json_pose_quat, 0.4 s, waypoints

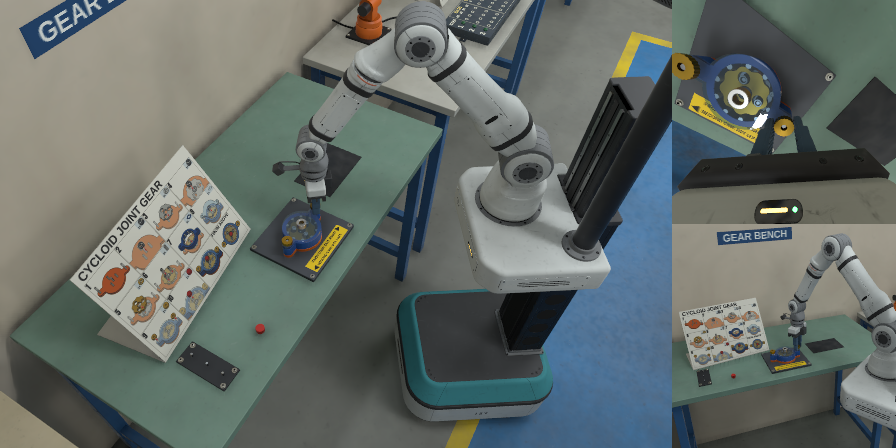R 547 -73 72, 0 0 -100, 9 -100 0, 27. Base. Camera 543 897 1199, -3 -62 -78, -100 6 0
{"arm": {"position": [0.547, -0.073, 0.072], "rotation": [0.002, -0.999, -0.047, 0.002], "gripper": 0.027}, "base": [0.000, 0.000, 0.000]}

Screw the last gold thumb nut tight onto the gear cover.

{"arm": {"position": [0.548, -0.073, 0.072], "rotation": [-0.002, -0.901, 0.434, 0.002], "gripper": 0.000}}
